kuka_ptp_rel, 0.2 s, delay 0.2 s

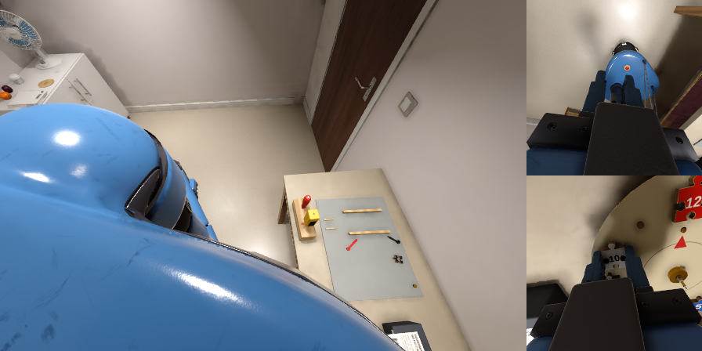R joints 84 27 46 0 -73 -29, 128 -703 44, 0 0 -100, -82 -57 0, 31. L joints 61 -8 122 0 -113 -22, 219 472 204, 0 0 -100, 64 -77 0, 26. Torso joints 837. Base. Camera 88 38 947, 45 27 -85, 52 -86 0

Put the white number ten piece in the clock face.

R: PTP_REL {A1 0.00, A2 -0.03, A3 0.06, A4 0.00, A5 -0.02, A6 0.00}
R: GRIP(46.3)
